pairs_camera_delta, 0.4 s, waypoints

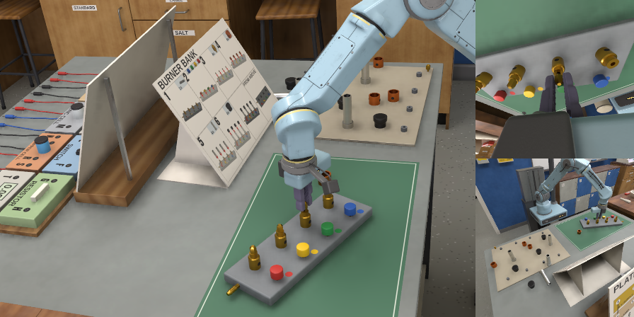R 131 91 1325, 11 85 52, 67 -45 59, 12. Base. Camera 860, -11 -85 -52

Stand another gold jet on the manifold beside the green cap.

position x=+0 y=+3 z=+1 grip=-6 | base forward=+0 left=+0 turn_left=+0.0
